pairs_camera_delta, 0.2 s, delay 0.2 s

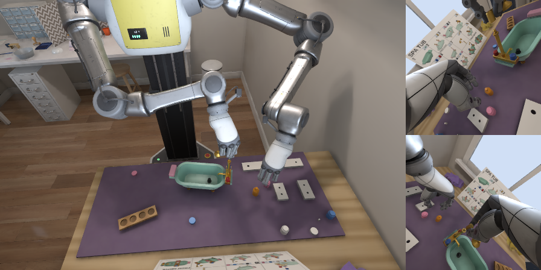R 86 63 699, 4 70 71, 30 67 -68, 1, tips 16 37 134, 17 60 136, 7 49 68, -12 47 60. L 231 146 759, 5 69 72, 53 -63 57, 27, tips 15 -29 134, 26 -72 135, 7 -73 135, -11 -43 71. Base. Camera 780, -5 -69 -72

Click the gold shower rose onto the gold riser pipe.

R: position x=+0 y=+6 z=+6 rotation rx=+0.1 ry=+0.0 rz=+0.1 grip=-1 thumb thumb_x=+1 thumb_y=+12 thumb_z=-4 index index_x=+2 index_y=-13 index_z=-4 middle middle_x=+0 middle_y=+0 middle_z=+0 ring ring_x=+0 ring_y=-1 ring_z=+0 | L: position x=+0 y=+0 z=+0 grip=+1 thumb thumb_x=+0 thumb_y=+0 thumb_z=+0 index index_x=+0 index_y=+0 index_z=+0 middle middle_x=+0 middle_y=+0 middle_z=+0 ring ring_x=+0 ring_y=+0 ring_z=+0 | base forward=+0 left=+0 turn_left=+0.0
